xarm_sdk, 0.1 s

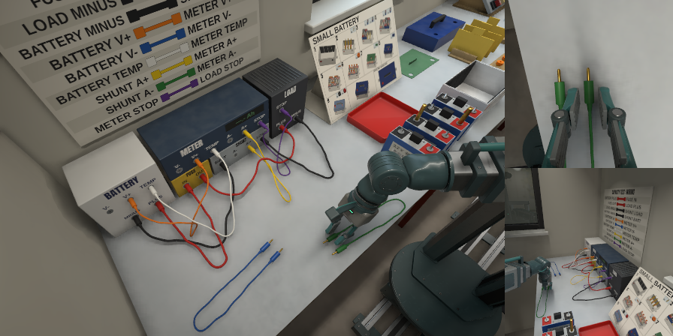R 471 -354 19, 37 -6 -93, -14 -99 0, 23. Base. Camera 789 -233 700, -33 -51 -80, -79 61 -6
arm.set_servo_cartesian([471.2, -353.8, 18.6, 179.9, -21.9, -8.3])
arm.set_gripper_position(203)
base.move(0.0, 0.0, 0.0)

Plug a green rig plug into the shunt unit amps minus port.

arm.set_servo_cartesian([471.3, -353.8, 16.6, 179.9, -21.9, -8.3])
arm.set_gripper_position(115)
